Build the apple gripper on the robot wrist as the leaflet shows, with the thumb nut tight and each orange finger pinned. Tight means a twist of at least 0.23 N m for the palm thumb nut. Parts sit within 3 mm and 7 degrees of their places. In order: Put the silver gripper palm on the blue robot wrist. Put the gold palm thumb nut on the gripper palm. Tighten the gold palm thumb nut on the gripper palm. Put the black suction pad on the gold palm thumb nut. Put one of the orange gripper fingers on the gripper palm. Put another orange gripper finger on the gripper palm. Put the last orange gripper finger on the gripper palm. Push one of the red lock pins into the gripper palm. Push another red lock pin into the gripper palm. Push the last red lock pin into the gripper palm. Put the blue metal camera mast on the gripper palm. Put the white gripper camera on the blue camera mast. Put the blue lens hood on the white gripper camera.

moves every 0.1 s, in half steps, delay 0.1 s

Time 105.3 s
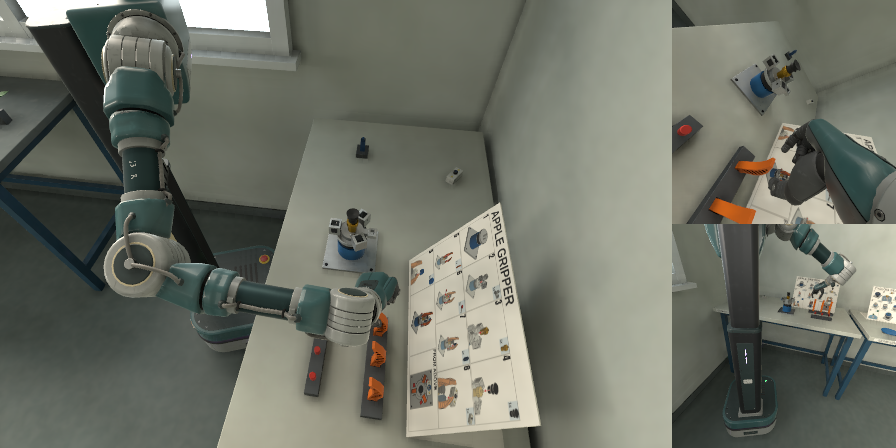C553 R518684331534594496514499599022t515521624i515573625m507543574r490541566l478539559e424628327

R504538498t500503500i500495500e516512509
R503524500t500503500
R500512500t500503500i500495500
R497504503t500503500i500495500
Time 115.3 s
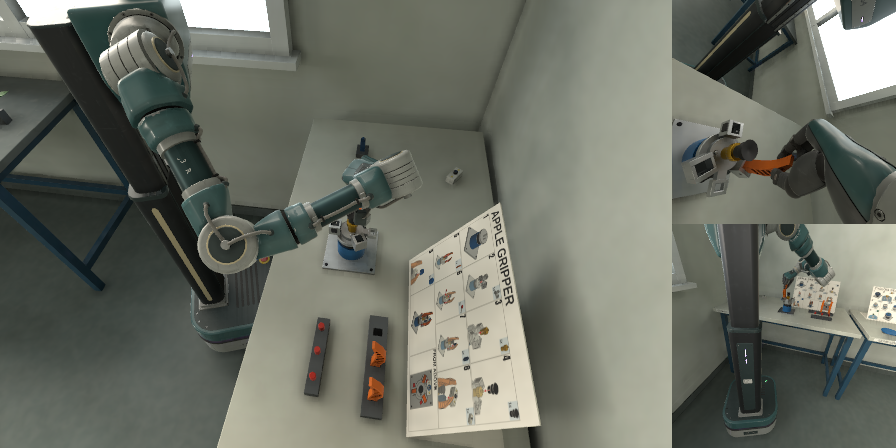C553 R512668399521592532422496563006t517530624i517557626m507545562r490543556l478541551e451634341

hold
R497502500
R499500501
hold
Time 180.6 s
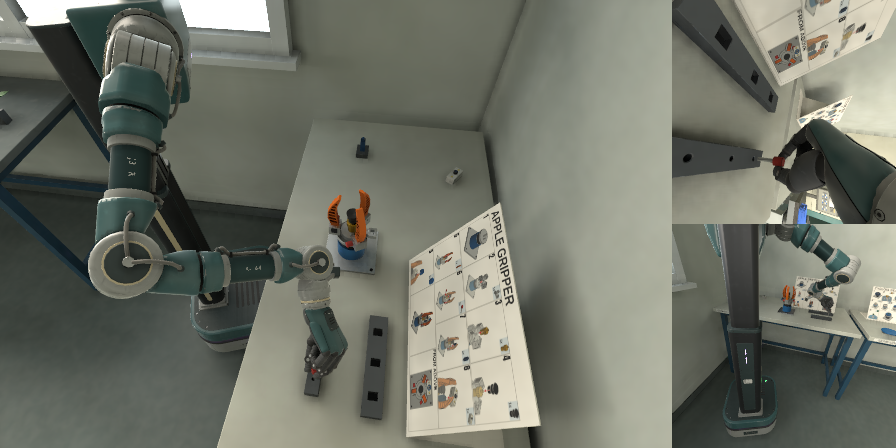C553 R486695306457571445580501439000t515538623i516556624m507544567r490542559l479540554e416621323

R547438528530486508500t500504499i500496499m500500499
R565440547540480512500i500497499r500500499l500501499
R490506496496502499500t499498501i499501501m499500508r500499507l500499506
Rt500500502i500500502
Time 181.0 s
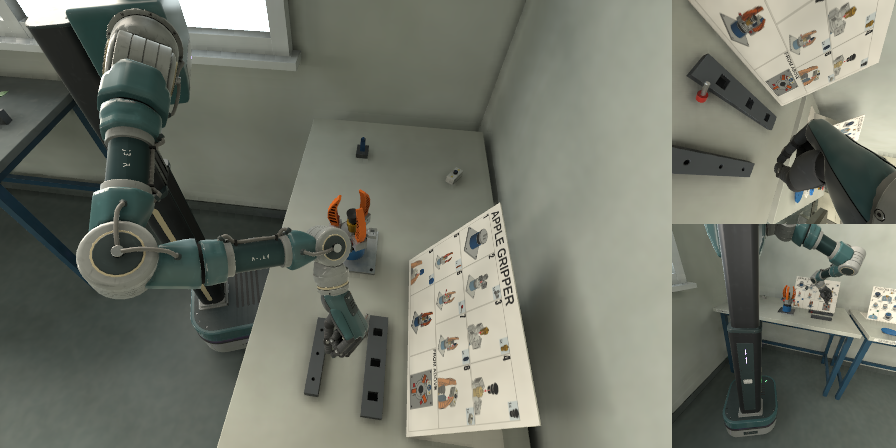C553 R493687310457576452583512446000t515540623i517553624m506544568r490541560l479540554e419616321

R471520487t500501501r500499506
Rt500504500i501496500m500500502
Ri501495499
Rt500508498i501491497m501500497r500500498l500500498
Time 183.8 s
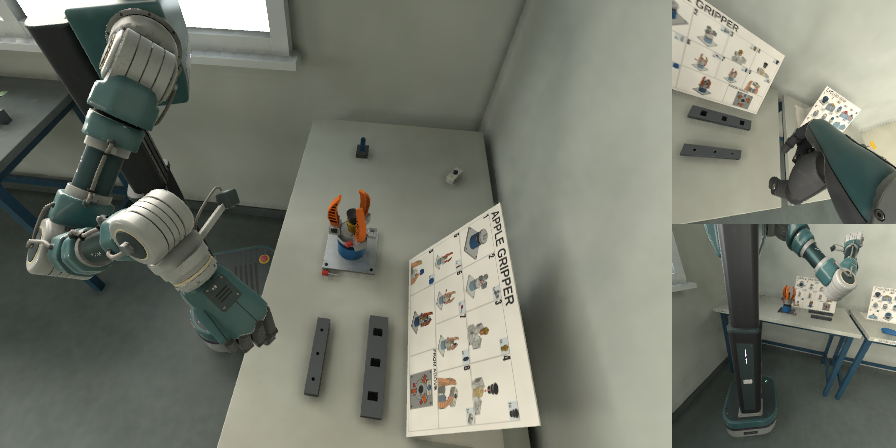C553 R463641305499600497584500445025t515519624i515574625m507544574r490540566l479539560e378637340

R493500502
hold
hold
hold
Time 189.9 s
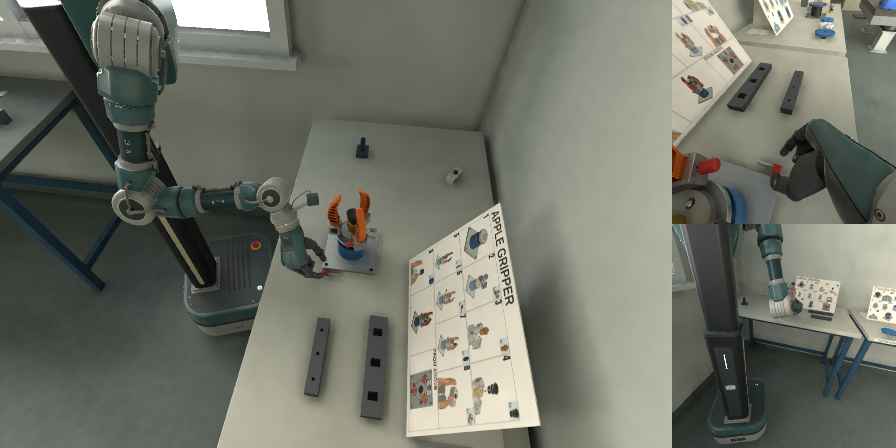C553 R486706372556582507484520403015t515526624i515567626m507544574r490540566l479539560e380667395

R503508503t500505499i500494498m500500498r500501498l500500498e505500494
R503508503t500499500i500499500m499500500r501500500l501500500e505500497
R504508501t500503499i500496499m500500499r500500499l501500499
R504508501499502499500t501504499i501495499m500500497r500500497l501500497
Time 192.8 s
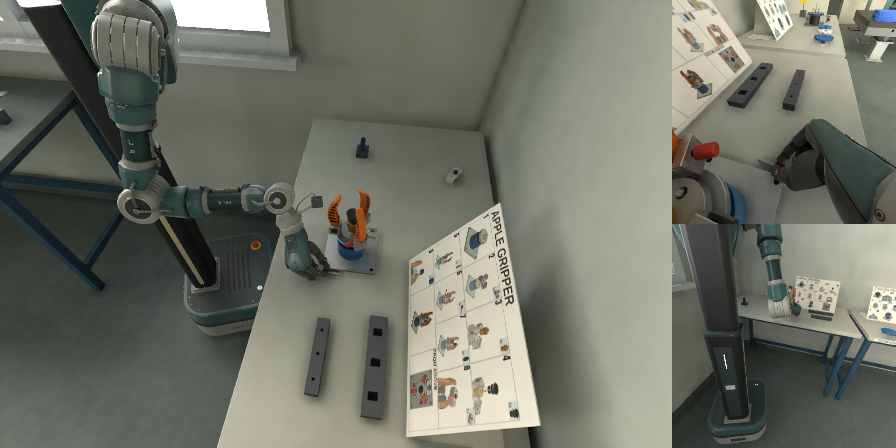C553 R488711372556583501483513402000t518535625i516554626m506543574r490540566l479539560e382668397

R497506492m500500497r500500497l501500497
R496504486t498509498i501495499
R495504482m500500497r500500497l501500497
R496506475i500497499m500500497r500501497
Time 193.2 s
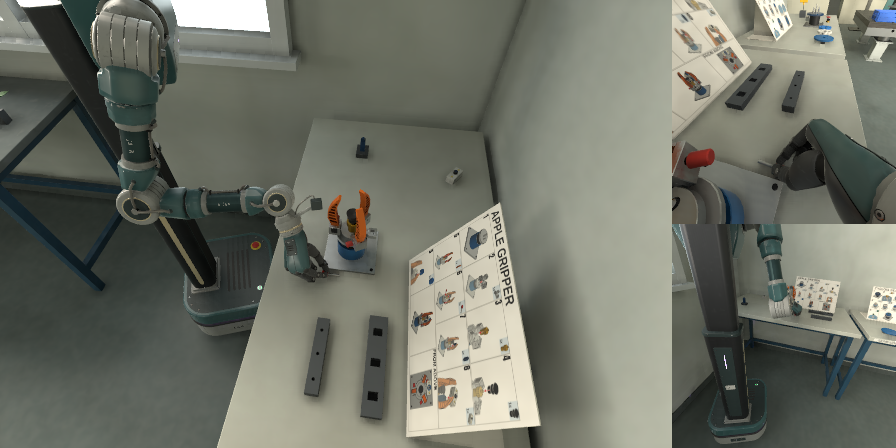C553 R487711370556583501483513402000t518537625i517550625m506543571r490540563l479539557e381667395

R495508469t497507498m500500497l500501498
R494508468m500500497
R493506469r500501499l500501499
R494506473e499492480
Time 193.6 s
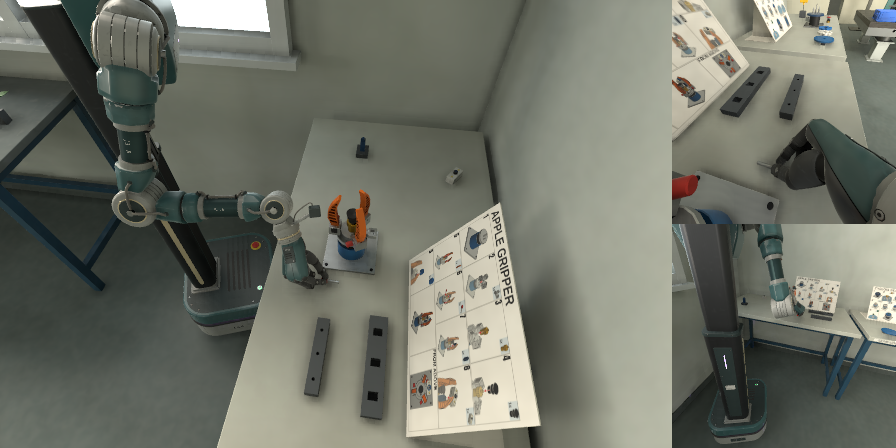C553 R487711364556583501483513402000t519537625i517550624m506544568r490541561l479540555e381666393

R497506479
R498508487
hold
hold
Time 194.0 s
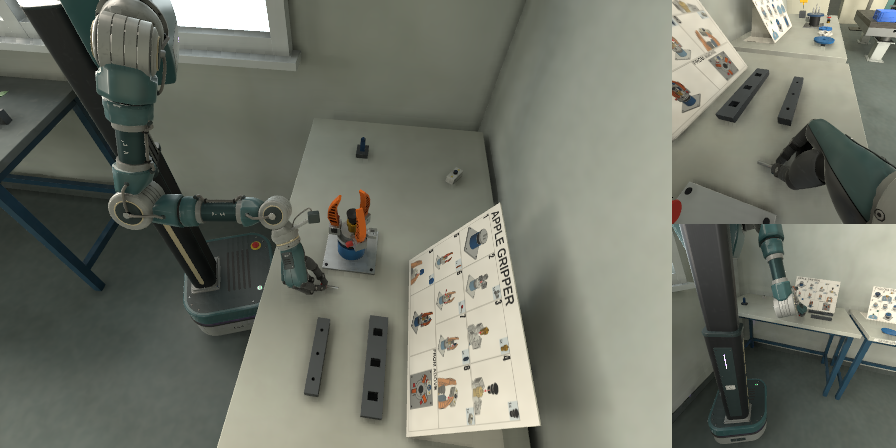C553 R487711361556583501483513402000t519538625i517550625m506544567r490541560l479540555e381665390

hold
R497504497
R497500497
R499498499
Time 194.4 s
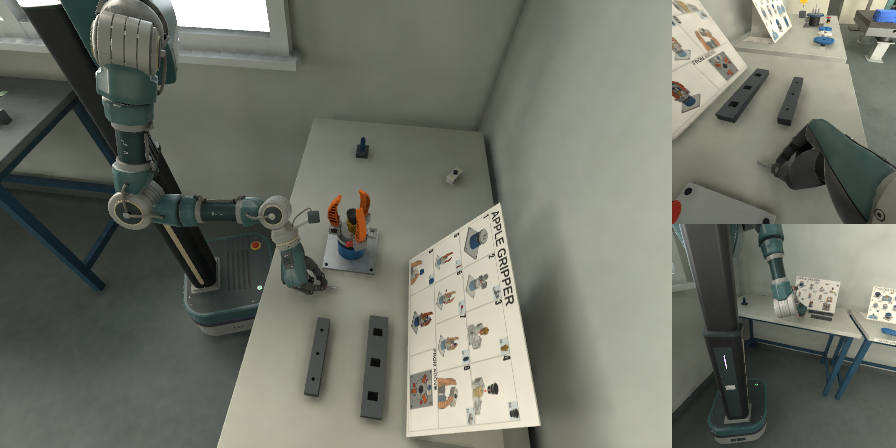C553 R487711361556583501483513402000t519539625i517550624m506544567r490541560l479540555e381665390

R499494501
R499490501
R499488501
R499486501
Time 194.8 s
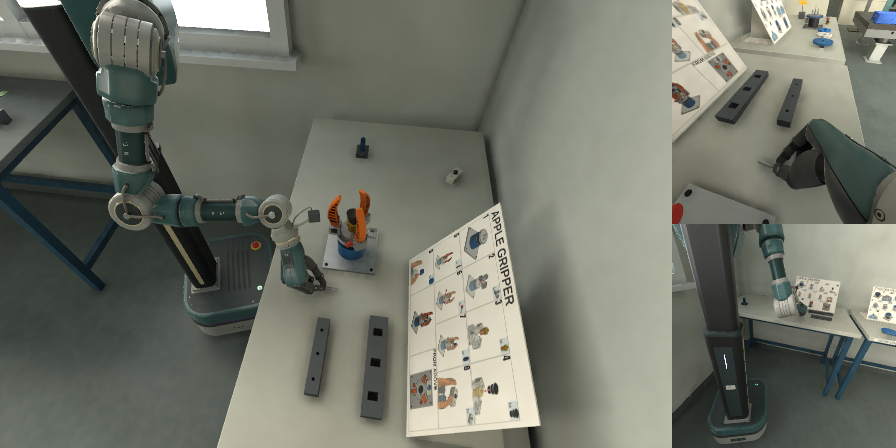C553 R486709361555583501483512402000t517540624i517551625m506544567r490541560l479540555e381665390

R499488501
R499492501
hold
hold
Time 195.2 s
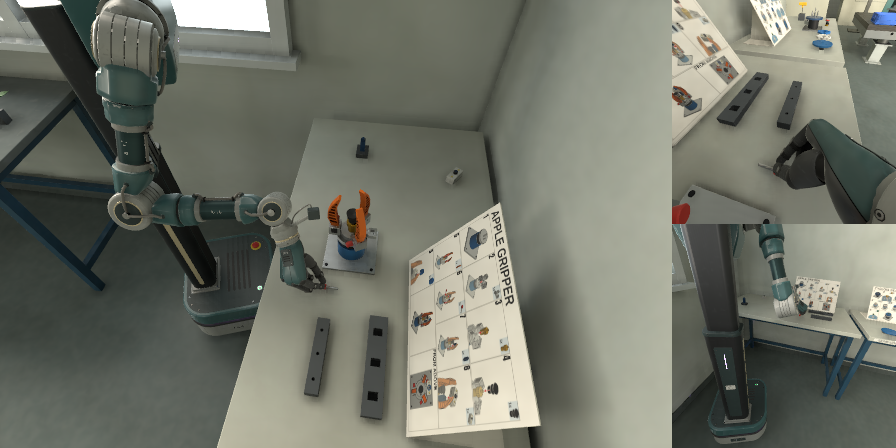C553 R486708361555583501483512402000t517540624i517551625m506544567r490541560l479540555e380665390

hold
R499500504496500502500t499503499i500498500m500500501
R500500508487500502500t499496500i500505501m500500502r500500502l500500502
R502502513483500501500t499489500i499513500m500500506r500498503l500500503
R501502514482502502500t499487500i498517501m500500506r500498504
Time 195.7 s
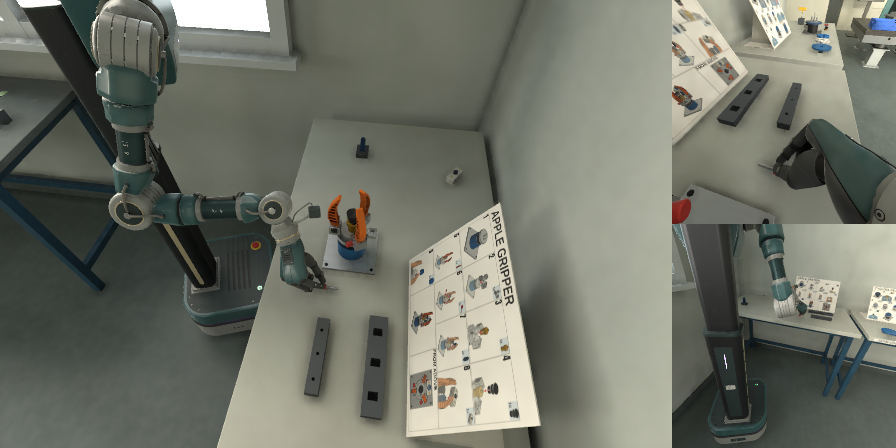C553 R486708361555584496483506402000t516538624i517554626m506543569r490541561l479540556e381666392

R501504511486502504500i498511500m500500502r500499503
R500508506i499505500m500500502l500500501
R500510500r500500502e501498493
R499510499r500501501l500499501
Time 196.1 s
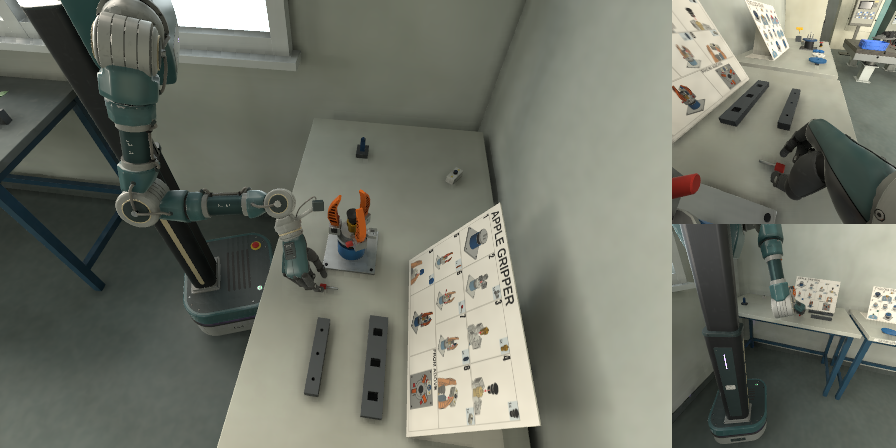C553 R487709363553584489482498402014t515527624i515567626m506543574r490540565l478540558e382667393

R499510499
R497512503
R499512504l501500501
R500510503
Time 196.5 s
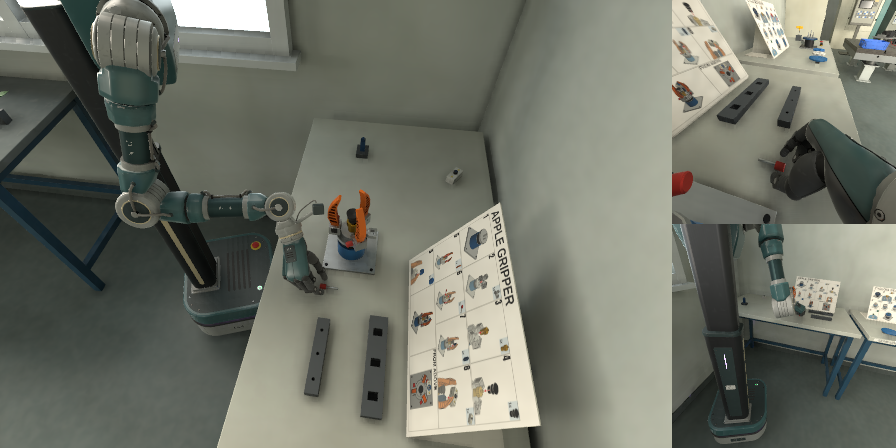C553 R487711362553584489482498402014t515526624i515567626m506543574r490541566l478539559e382667393

R501508501l500500501
R499500501
Rt499500500
hold
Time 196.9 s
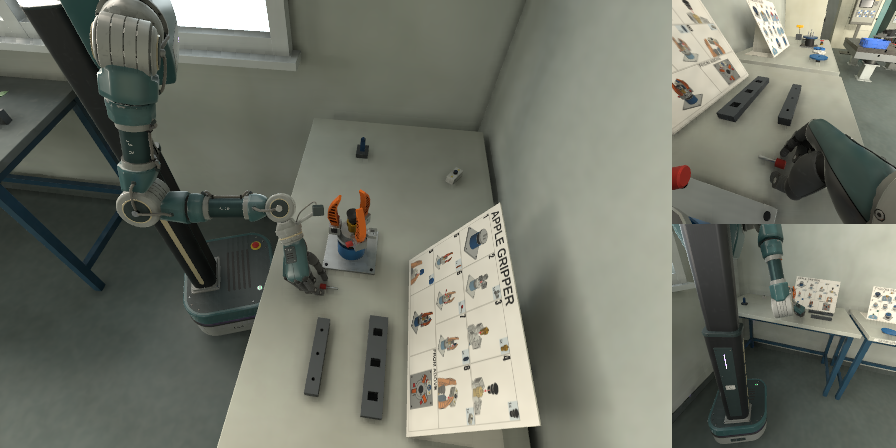C553 R487713363553584489482499402014t516526624i515567626m506543574r490541566l478539560e382667394

hold
Rt498500500
hold
Ri500498499
R499500499t499504500i500494500
R497500497
R497502497t499505500i500495500
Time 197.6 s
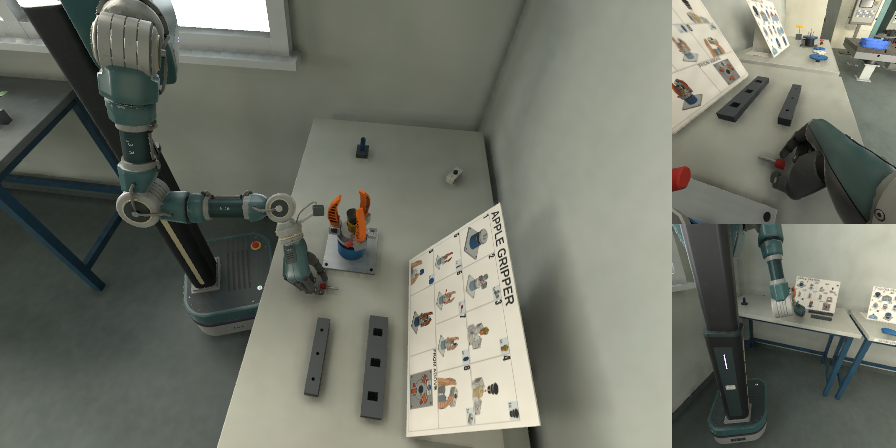C553 R487712362553584489482499402010t516529624i515563626m506543574r490541566l478539560e382667394

Rt499504500i501494500
Rt499504500i501494500
Rt499505500i501494500
Rt499505500i501495500
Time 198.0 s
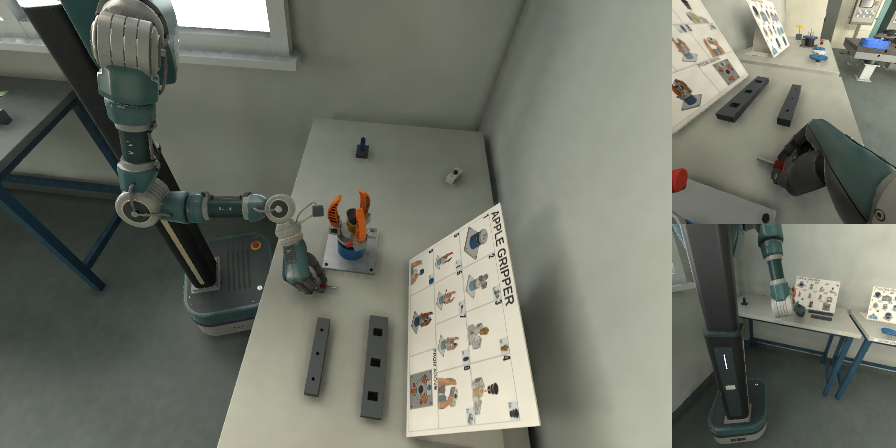C553 R487713362553584489482499402004t516531625i516558626m506543574r490541566l478539560e382667393

Rt499504499i500496499m500500499l501500499
Rt499506497i501493497m500500497r500500497l501500498
Rl501500497
Rt499509498i501492498m500500497
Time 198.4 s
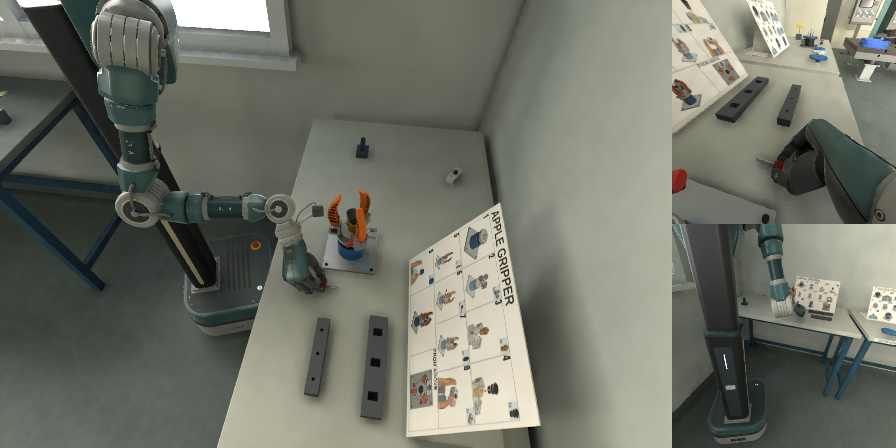C553 R487713362553584489482499402003t516531624i516556625m506543572r491541564l479539558e382667393

Rm500500497r499500497l500500498
hold
Rm500500497r500500497l500500498
hold
hold
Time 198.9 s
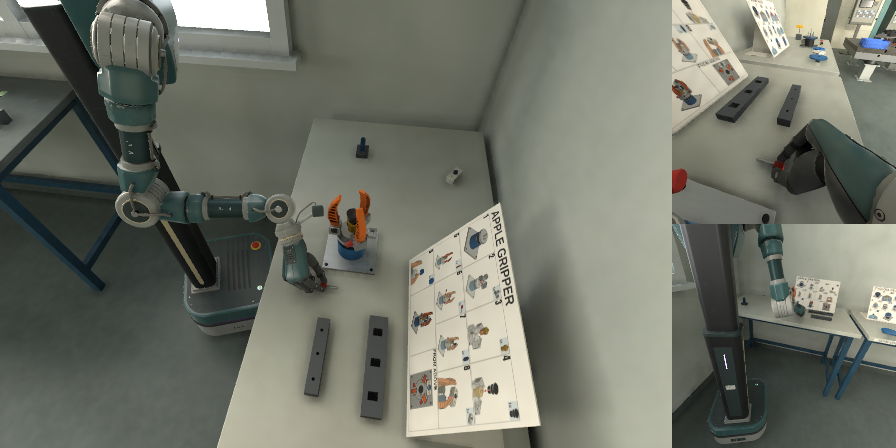C553 R487712362553584489482499402003t516532625i516556626m506544568r490540560l479540555e382667393

R499498501m500501498r500501499l500501499
R499494501
R499490501t500508498m500500499
R500486503499500499500t501507498i501493498m500500501
R500484503r500500501
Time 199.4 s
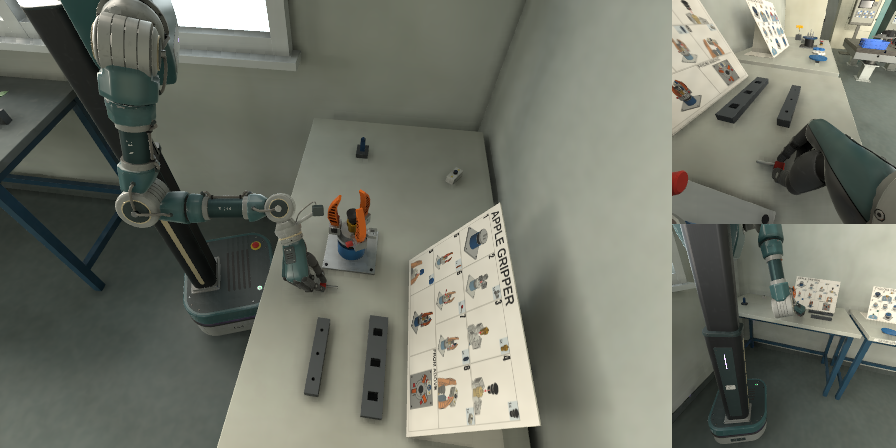C553 R486711362553584489482498402003t515532625i516556626m506544566r490541559l478541554e382667393

R499484501m500500501l500500501
R499488501
R499492501
hold
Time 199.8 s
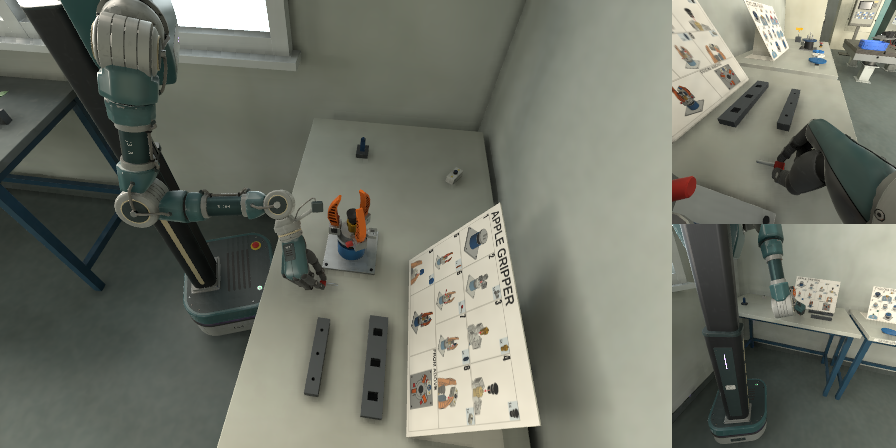C553 R487709362553584488482498402003t515532625i516556626m506544567r490541560l478541555e382667393

hold
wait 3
R499494501
R499488501
R499484501
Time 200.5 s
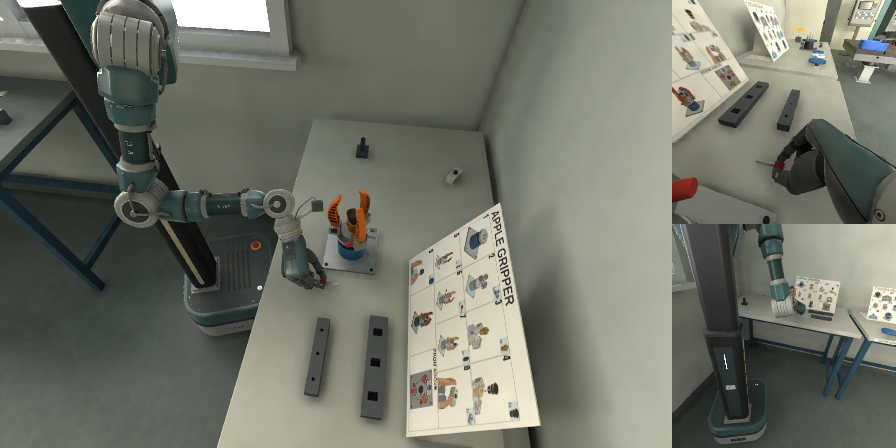C553 R486708362553584488482498402003t515532625i516556626m506544567r490541560l478541555e382666393

R500480503
R500476503
R499474501e501496487
R499472501t502507499m500500501
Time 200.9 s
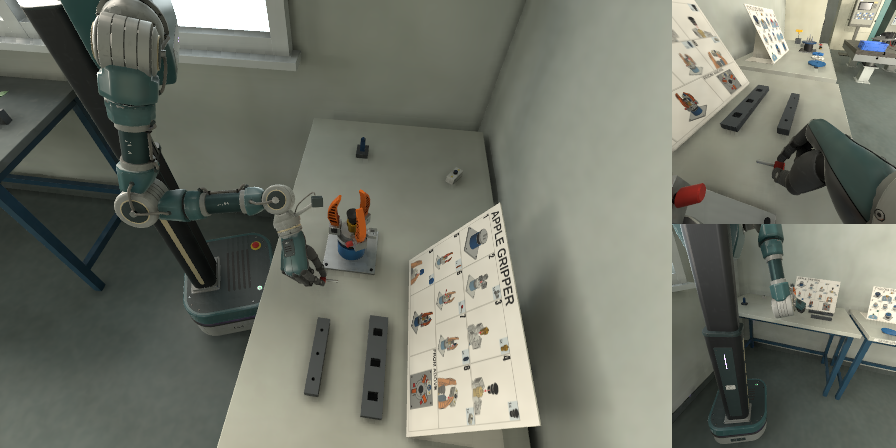C553 R487703362553584489482498402003t515532625i516556626m506544567r490541560l478541555e382666392

R499474501
R500476503
R499480501
R500482500
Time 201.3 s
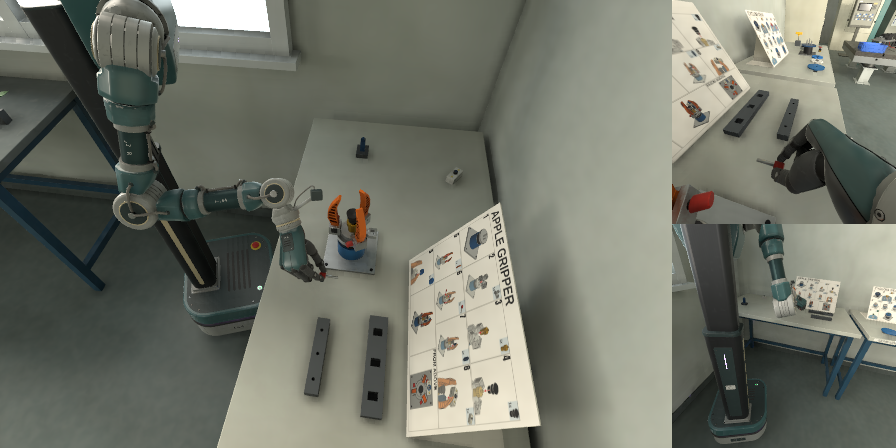C553 R487698362553584489482498402003t516532625i516556626m506544568r490541560l478541555e382666391

R500486500
R499490501
R499496501
hold
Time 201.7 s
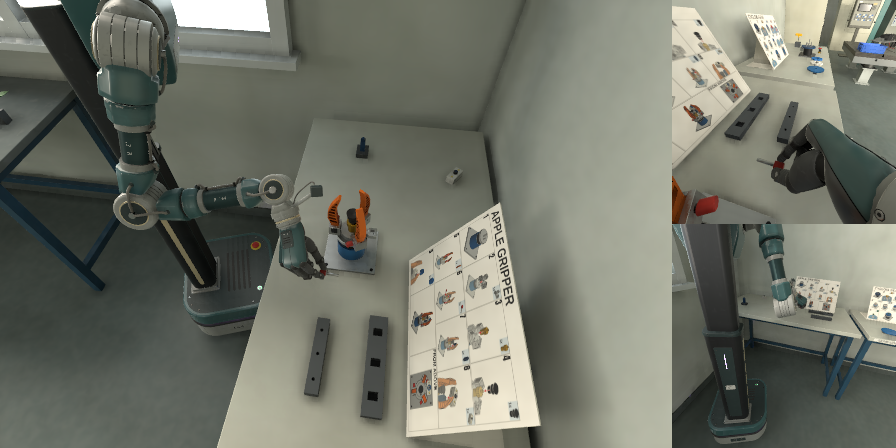C553 R487695362553584489482498402003t516532625i516556626m506544568r490541560l478541555e382666391

hold
hold
R510490498500482503500
R524478494502464504500e495474439
R532472491503452505500e498462418
